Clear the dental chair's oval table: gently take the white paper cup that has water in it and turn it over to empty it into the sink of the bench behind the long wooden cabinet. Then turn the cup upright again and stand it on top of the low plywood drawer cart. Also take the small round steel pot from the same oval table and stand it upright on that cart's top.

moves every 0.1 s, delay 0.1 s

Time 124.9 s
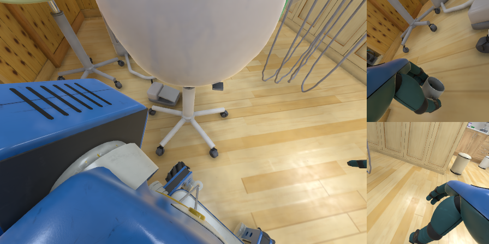C555 R609585280499591541600500503080t515499624i521594625m504595625e623546186 L418671361503600504573501432032t516480624i521433625m504431625e401609266 E541554

L495473506517499486500
L494473506517498486500
L495473506516498486500e498493477
L495473506516499486500e498493479
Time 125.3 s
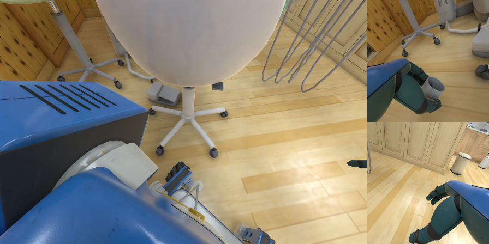C555 R609585280499591541600500503080t515499624i521594625m504595625e623546186 L417660364521594525575501433032t516480624i521433625m504431625e400606256 E541554

L495474506517499486500e500495480
L495475506517499485500e503498480
L495475507516499485500e505499483
L495474507516499486500e506500486
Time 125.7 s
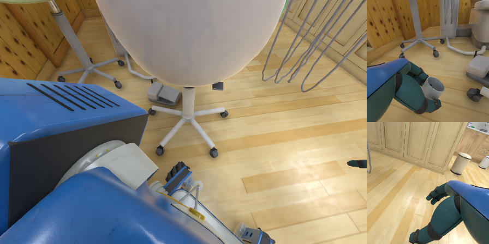C555 R609585280499591541600500503080t515499624i521594625m504595625e623546186 L416650367537581545576502435032t516480624i521433625m504431625e400604248 E541554

L495475507516498486500e506501488
L496475506517498486500e506502489
L496475507517499485500e506503491
L496475507517499486500e507504494
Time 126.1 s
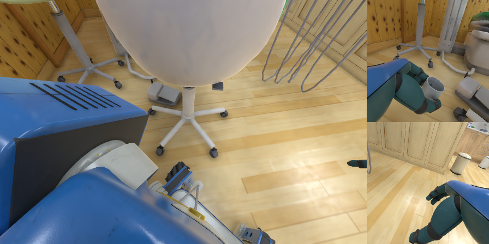C555 R609585280499591541600500503080t515499624i521594625m504595625e623546186 L415640371549562561577501437032t516480624i521433625m504431625e402604243 E541554

L496476508516499486500
L497477507515499487500
L497480506514499488500
L498486503509499492500
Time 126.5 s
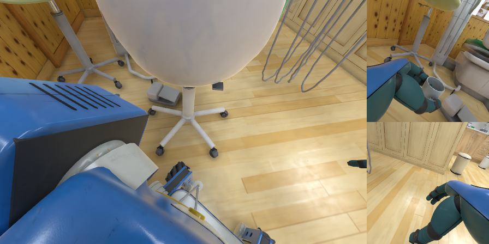C555 R609585280499591541600500503080t515499624i521594625m504595625e623546186 L413630374558538573578500438032t516480624i521433625m504431625e404605242 E541554

hold
hold
L500499500
hold
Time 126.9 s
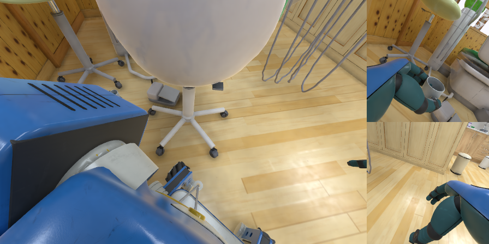C555 R609585280499591541600500503080t515499624i521594625m504595625e623546186 L413627375559528576579500438032t516480624i521433625m504431625e405607242 E541554

hold
hold
R500497499 L500497500t499486497i500507498m500507497
R500494499e500495500 L500494500e500496500
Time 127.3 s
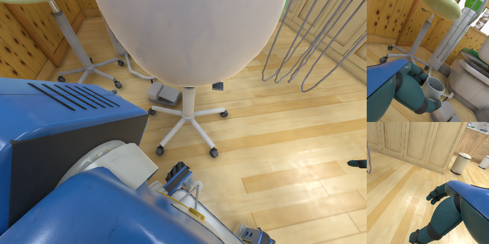C555 R609585280499591541600500503080t515499624i521594625m504595625e623546186 L413627375559528576579500438032t516480624i521433625m504431625e405607242 E541554

R500490500e500491500 L500490500e500491500
R500486500e500487501 L500486500e501486500
R500483500e500484500 L500483500e501484500
R499480499e500481500 L500480500e500481500
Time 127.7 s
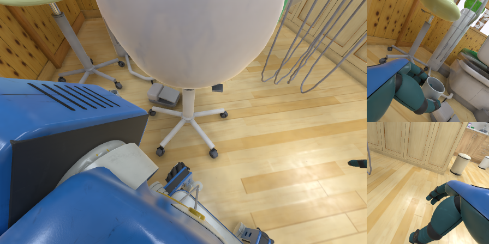C555 R609585280499591541600500503080t515499624i521594625m504595625e623545186 L413627375559528576579500438032t515480624i521433625m504431625e405606242 E541554

R499476499e500478500 L500477499e499478500
R500473499e500476500 L500473499e499476499
R500470500e500474500 L500469499t501486497m500507498e499475499
R500471500e500474500 L499471500e499476500
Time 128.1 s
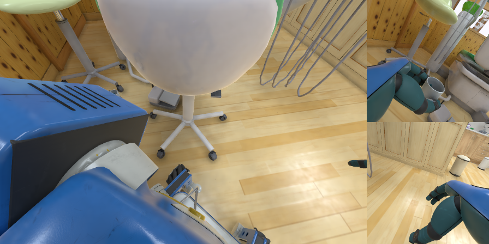C555 R609585280499591541600500503080t515499624i521594625m504595625e623546186 L413626375559528576579500438032t515480624i521433625m504431625e405606242 E541554

R500474500e500476500 L499474500e500477500
R500477499e500478500 L499477500e500477500
R500476499e500477500 L500475500e500476500
R500475500e500476500 L500475500e500476500
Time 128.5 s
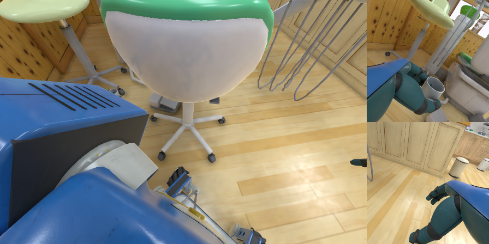C555 R609584280499591541600500503080t515499624i521594625m504595625e623545186 L413625375559528576579499438032t515480624i521433625m504431625e405606242 E541554

R500474500e500475500 L500474500e500476500
R500476500e500477500 L500476499e500477500
R499477499e500478500 L500477499e500477500
R499476499e500477500 L500476499e500477500
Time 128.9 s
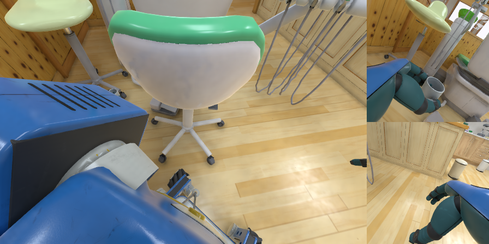C555 R609584280499591541600500503080t515499624i521594625m504595625e623545186 L413625375559528576579500438032t515480624i521433625m504431625e405606242 E541554

R499476499e500477500 L500475500e500477500
R500476500e500477500 L500476500e500477500
R500475500e500477500 L500475500e500477500
R500475500e500477500 L500475500t502486498e500477500
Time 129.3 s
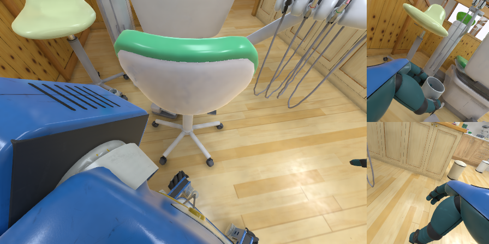C555 R609584280499591541600500503080t515499624i521594625m504595625e623545186 L413625375559528576579500438032t515480624i521433625m504431625e405606242 E541554

R500475499e500477500 L500475499e500477500
R500476499e500477500 L500476499e500477500
R500476499e500477500 L500476499e500477500
R500477499e500478500 L499476500e500477500
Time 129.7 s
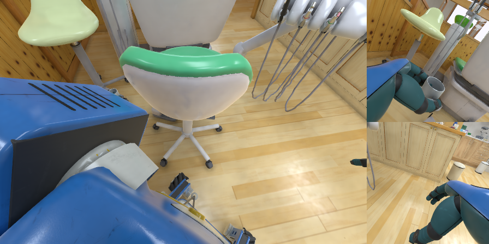C555 R609583280499591541600500503080t515499624i521594625m504595625e623545186 L413625375559528576579500438032t516480625i521433625m504431625e405606241 E541554

R500477499e500477500 L499476500e500477500
R499477500e500477500 L500477500e500477500
R499475500e500476501 L500475500e500477500
R500474500e500477500 L500475499e500477500
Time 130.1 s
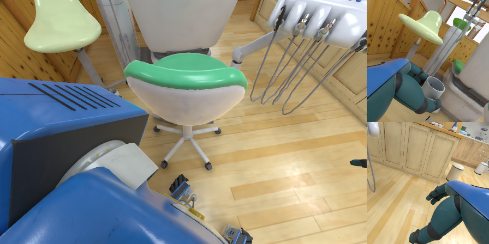C555 R609584280499591541600500503080t515499624i521594625m504595625e623545186 L413625375559528576579500438032t516480625i521433625m504431625e405606242 E541554

R500476499e500478500 L500476499e500477500
R500477499e500478500 L500477499e500477500
R499476499e500477500 L500476500e500477500
R500476500e500477500 L500476500e500477500
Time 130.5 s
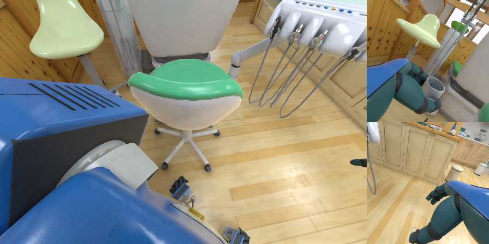C555 R609584280499591541600500503080t515499624i521594625m504595625e623545186 L413625375559528576579500438032t516480625i521433625m504431625e405606242 E541554

R500476499e500477500 L499475500e500477500
R500476499e500477500 L499475499e500477500
R499476499e500477500 L500476499e500477500
R499476500e500477500 L500476499e500477500
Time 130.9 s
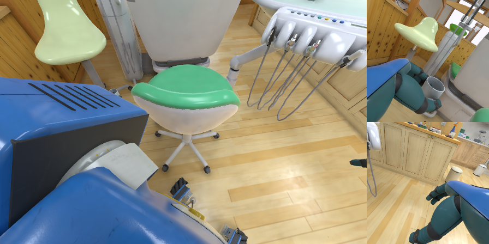C555 R609584280499591541600500503080t515499624i521594625m504595625e623545186 L413625375559528576579500438032t516480625i521433625m504431625e404606242 E541554

R500475500e500476500 L500475500t500486497i499506499e500477500
R500476499e500477500 L499476500e500477500
R500475499e500477500 L500476499e500477500
R500476499e500478500 L500477499e500477500
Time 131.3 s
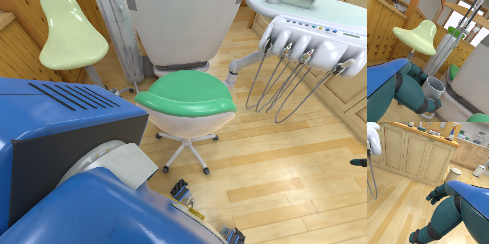C555 R609584280499591541600500503080t515499624i521594625m504595625e623545186 L413625375559528576579500438032t516479624i521433625m504431625e405606242 E541554

R500476500e500477500 L500476499e500477500
R500476499e500477500 L500476500e500477500
R499477499e500477500 L500476500e500477500
R499479499e500478500 L500478500e501478500
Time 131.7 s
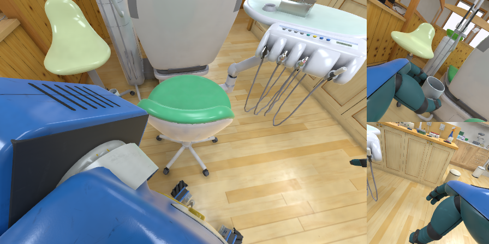C555 R609584280499591541600500503080t515499624i521594625m504595625e623545186 L413625375559528576579500438032t516479624i521433625m504431625e404606241 E541554

R499482499e500480500 L499482499e502479500
R500486500e500485500 L500486499t499487497e501483500
R500489499e500490500 L500490499e501489500
Re500495500 L500493500e500495500
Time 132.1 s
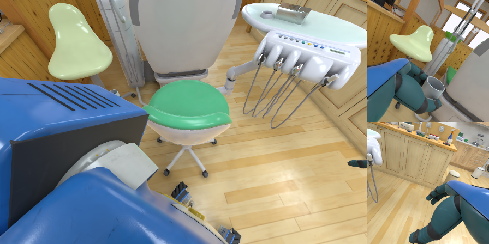C555 R609585280499591541600500503080t515499624i521594625m504595625e623546186 L413627375559528576579500438032t516479624i521433625m504431625e405607242 E541554

Le500498500
hold
hold
hold
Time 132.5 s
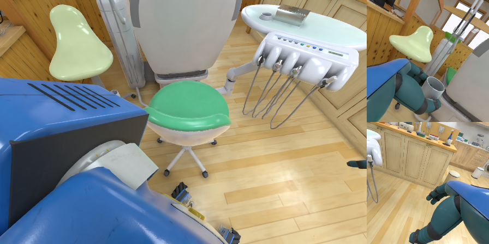C555 R609586280499591541600500503080t515499624i521594625m504595625e623546186 L413627375559528576579500438032t515479624i521433625m504431625e405607242 E541554

R500494500 L500495499
R500488500e500490501 L500489499e500490499
R499480499e500481500 L499481499e500481500
R499473499e500475500 L499473499e500474500
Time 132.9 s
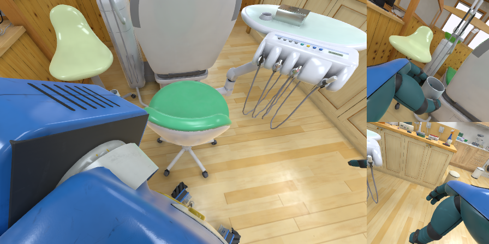C555 R609585280499591541600500503080t515499624i521594625m504595625e623546186 L413626375559528576579500438032t515479624i521433625m504431625e405607242 E541554

R499469499e500473500 L500469499e499474500
R500469499e500473500 L500469499e499475499
R500472499e500475500 L500472500e499476500
R500475499e500476500 L499475499e500476500
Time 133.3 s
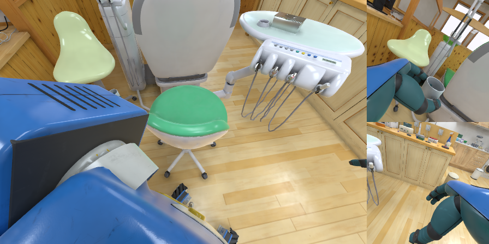C555 R609584280499591541600500503080t515499624i521594625m504595625e623545186 L413625375559528576579500438032t515479624i521433625m504431625e405606242 E541554

R499475499e500476500 L499474499e500476500
R500476499e500476500 L500475499e500476500
R500475499e500477500 L500475500e500476500
R500475499e500476500 L500475500e500476500
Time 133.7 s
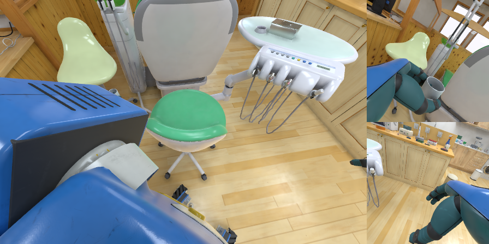C555 R609584280499591541600500503080t515499624i521594625m504595625e623545186 L413625375559528576579500438032t515479624i521433625m504431625e405606241 E541554

R499475500e500476501 L500475499e500476500
R499480500e500478500 L500479499e501477500
R499487499e500485500 L499487499e501483500
Le501492501
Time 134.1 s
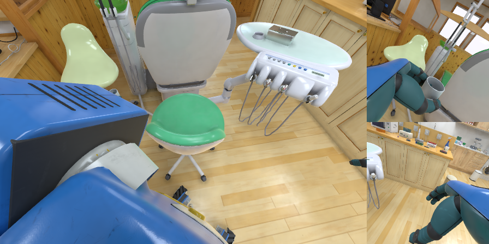C555 R609584280499591541600500503080t515499624i521594625m504595625e623546186 L413625375559528576579500438032t515479624i521433625m504431625e405606241 E541554

hold
hold
hold
hold
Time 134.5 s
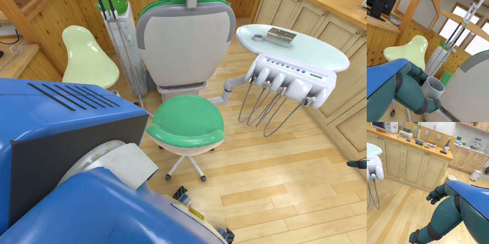C555 R609586280499591541600500503080t515499624i521594625m504595625e623546186 L413627375559528576579500438032t515479624i521433625m504431625e405607242 E541554

L500498499 B500500502
B499499510
B498497521
B497495533
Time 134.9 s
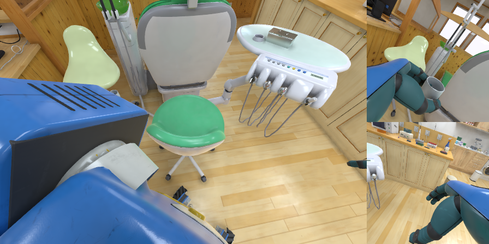C555 R609586280499591541600500503080t515499624i521594625m504595625e623546186 L413627375559528576579500438032t515479624i521433625m504431625e405607242 E541554

R500498499 B496494544
B495493554
B494492563
B493491570
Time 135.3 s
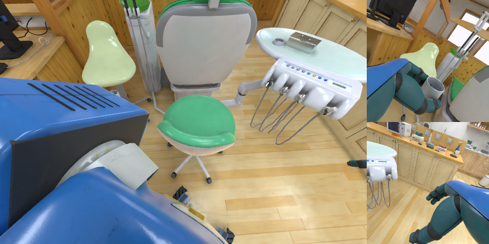C555 R609586280499591541600500503080t515499624i521594625m504595625e623546186 L413627375559528576579500438032t515479624i521433625m504431625e405607241 E541554

B493491576
B493490581
B493489583
B492489583
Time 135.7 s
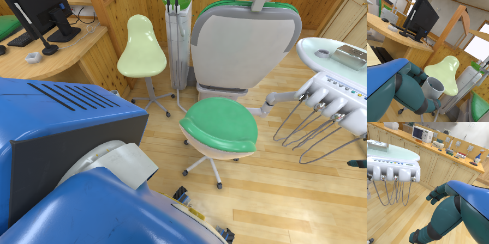C555 R609585280499591541600500503080t515499624i521594625m504595625e624546186 L413627375559528576579500438032t515480624i521433625m504431625e405607242 E541554

B493489582
B493490579
B493490575
B494492568
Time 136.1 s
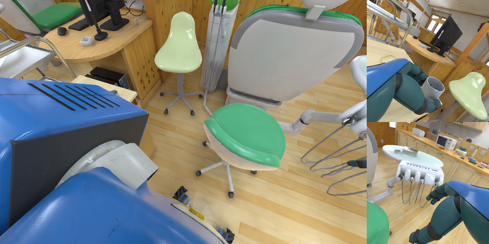C555 R609585280499591541600500503080t515499624i521594625m504595625e623546186 L413627375559528576579500438032t515479624i521433625m504431625e405607242 E541554

B495492560
B495494551
B496495541
B497496531
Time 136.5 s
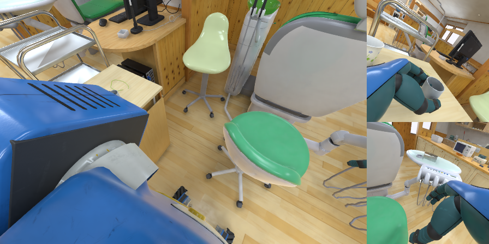C555 R609585280499591540600500503080t515499624i521594625m504595625e623546186 L413627375559528576579500438032t515479624i521433625m504431625e405607242 E541554

B498497519
hold
hold
hold
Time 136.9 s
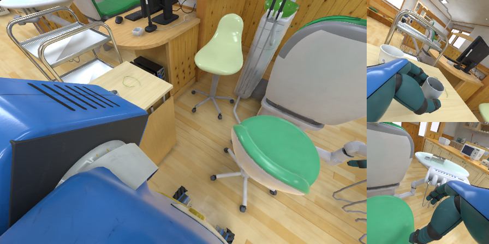C555 R609585280499591541600500503080t515499624i521594625m504595625e623546186 L413627375559528576579500438032t515479624i521433625m504431625e405607242 E541554

hold
hold
L500505499499500501500
L500512500
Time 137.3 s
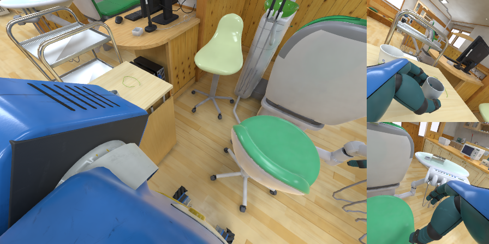C555 R609585280499591541600500503080t515499624i521594625m504595625e623546186 L413627375559528576579500438032t515479624i521433625m504431625e405607242 E541554

L500518500498500502500
L500519501498500502500
L500517500
L500513500499500501500t499487498i501506499
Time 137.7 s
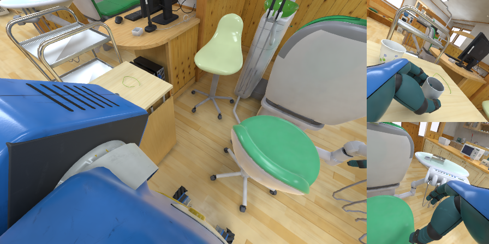C555 R609585280499591541600500503080t515499624i521594625m504595625e623546186 L413633375559531575579500438032t515479624i521433625m504431625e406608243 E541554

L500510499499500500500
L500508499
hold
hold
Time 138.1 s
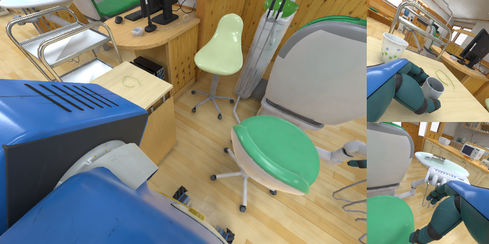C555 R609585280499591541600500503080t515499624i521594625m504595625e623546186 L413638376558532575579499438032t514480624i522433625m504431625e407609243 E541554

hold
hold
hold
L499499499
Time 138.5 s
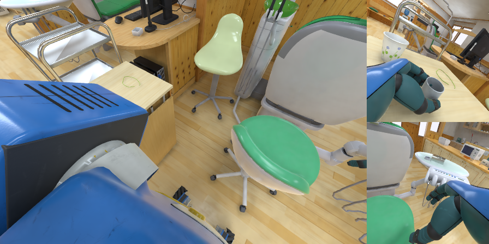C555 R609585280499591541600500503080t515499624i521594625m504595625e623546186 L413639376558532575579499438032t514480624i522433626m504431625e407609244 E541554

hold
hold
L499498499t501486497m500508497
hold
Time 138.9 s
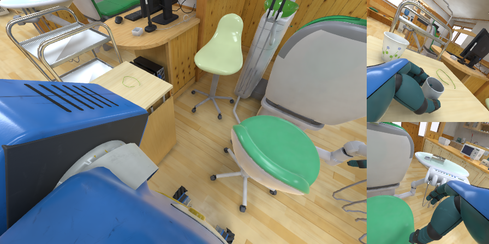C555 R609585280499591541600500503080t515499624i521594625m504595625e623546186 L413639375558532575579499438032t514480624i522433626m504431625e407609243 E541554

hold
Lt501490498i499504499m501506498
L500499499t500497500i500501500m500502500
Lt500501500i500499500m500499500
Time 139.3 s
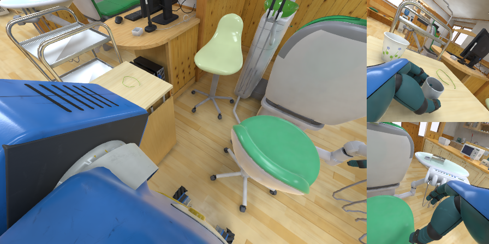C555 R609585280499591541600500503080t515499624i521594625m504595625e623546186 L413639375558532575579499438032t515480624i522433626m503431625e407609243 E541554

Lt499503500i500497500m500497500
Lt500505500i500495500m500495500
Lt500516500i500480500m500483500
Lt500519500i500476500m500478500
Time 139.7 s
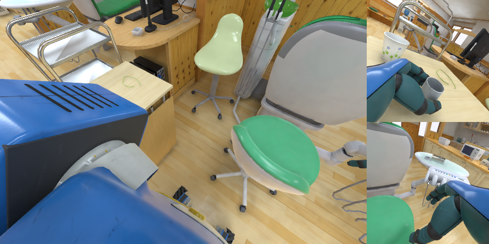C555 R609585280499591541600500503080t515499624i521594625m504595625e623546186 L413639375558532575579499438038t515483624i522430626m504428625e407609243 E541554

Lt500514500
Lt500506500
hold
hold
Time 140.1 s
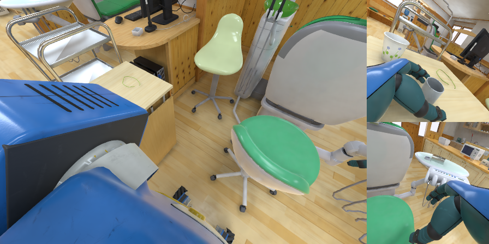C555 R609585280499591541600500503080t515499624i521594625m504595625e623546186 L413639375558532575579499438078t515500625i522407626m504407625e407609243 E541554

hold
L496491495
L493483491
L490474486
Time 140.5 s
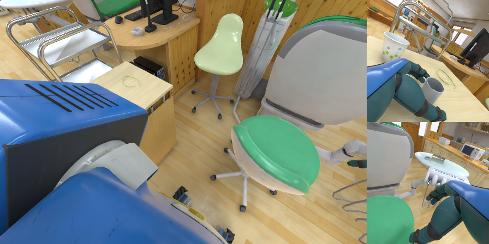C555 R609585280499591541600500503080t515499624i521594625m504595625e623546186 L413638375559532575579499438078t515500625i522407626m504407625e407609243 E541554

L490470484
L492463483
L496456483
L501451483
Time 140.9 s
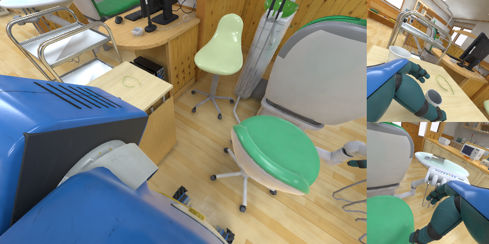C555 R609585280499591541600500503080t515499624i521594625m504595625e623546186 L409627370558532575579499439078t515500625i522407626m504407625e402602237 E541554

L504450484
L505457487e492482487
L504467490
L502481495
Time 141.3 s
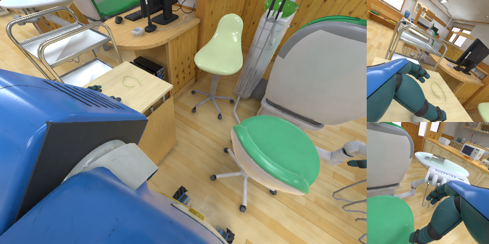C555 R609585280499591541600500503080t515499624i521594625m504595625e623546186 L410609364558532575579499439078t515500625i522407626m504407625e400595230 E541554

hold
L500498499
hold
L500499499
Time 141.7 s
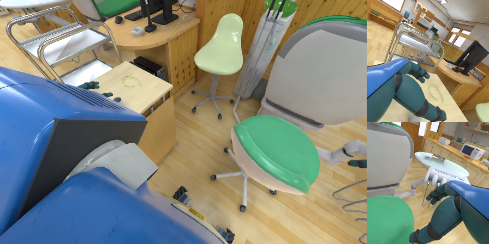C555 R609585280499591541600500503080t515499624i521594625m504595625e623546186 L411605363558532575579499439078t515500625i522407626m504407625e398592229 E541554

hold
hold
hold
hold
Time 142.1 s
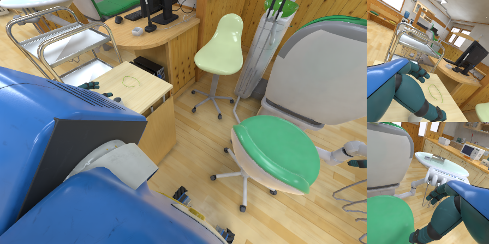C555 R609585280499591541600500503080t515499624i521594625m504595625e623546186 L411605362558532575579499438078t515500625i522407626m504407625e399592229 E541554

hold
hold
hold
hold
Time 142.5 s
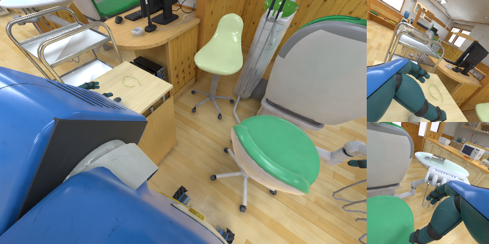C555 R609585280499591541600500503080t515499624i521594625m504595625e623546186 L411605362558532575579499438078t515500625i522407626m504407625e399592229 E541554

hold
hold
hold
hold
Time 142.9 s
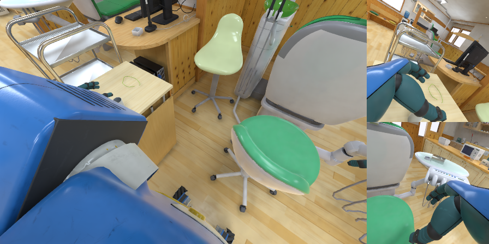C555 R609585280499591541600500503080t515499624i521594625m504595625e623546186 L411605362558532575579499438078t515500625i522407626m504407625e399592229 E541554

done
